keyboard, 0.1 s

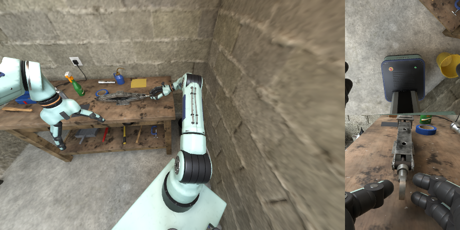R -180 666 812, -92 38 -7, -8 0 100, 26, tips 0 -24 176, 15 24 177, -15 24 177. L -416 455 300, 0 100 0, 65 0 76, 152, tips 0 92 177, 15 -91 178, -15 -91 178. Camera 725, 0 75 66, 100 0 0

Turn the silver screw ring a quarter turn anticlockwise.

R> a1 x10 thumb 0 5 -2 index 0 -4 -1 middle 0 -4 -1
